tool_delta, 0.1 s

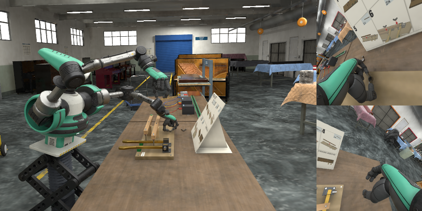R 8 196 1335, -1 100 0, 85 1 -53, 31, tips 15 24 125, 24 69 125, 7 70 125, -10 40 66, -22 39 60. L 66 500 1789, -6 99 14, -86 2 -51, 19, tips 17 -23 107, 17 -69 107, 7 -44 64, -10 -41 58, -21 -40 53. Base. Camera 1376, 0 18 98, 100 2 0

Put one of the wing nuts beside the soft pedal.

R500500500500500500501t500500500i500500500m500500500r500500499l500500500 L499499498500499500485t500492497i501509497m500499498r499499499l500499498 B500500500
